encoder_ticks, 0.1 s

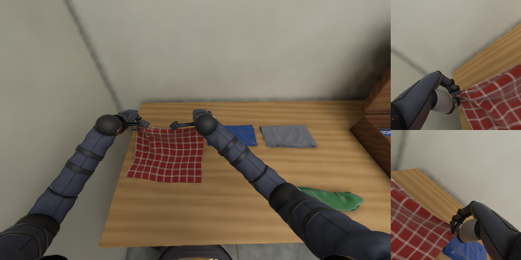R joints 34 8 -46 95 -3 -77 43, 599 -10 143, 21 0 -98, 98 8 21, 0, tips 16 43 123, 23 55 125, 6 54 124, -10 43 56, -22 42 51. L joints 21 33 -22 106 15 -68 32, 595 256 144, 21 0 -98, -98 -5 -21, 0, tips 14 -40 123, 23 -55 125, 7 -54 124, -11 -43 56, -22 -42 51. Torso joints 774. Base. Head 0 50. Camera 127 0 681, 64 0 -77, 0 -100 0
2436,2137,1525,3131,2009,1167,2541,0,16,43,123,23,55,125,6,54,124,-10,43,56,-22,42,51,2282,2418,1802,3258,2220,1272,2409,0,14,-40,123,23,-55,125,7,-54,124,-11,-43,56,-22,-42,51,774,0,0,2048,2048,2617

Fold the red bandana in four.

2440,2132,1527,3102,2014,1186,2540,0,17,50,120,23,51,123,6,51,122,-11,43,56,-21,41,51,2291,2410,1796,3229,2220,1285,2403,0,16,-48,120,22,-49,123,6,-50,122,-11,-43,55,-22,-42,51,774,0,0,2048,2048,2619
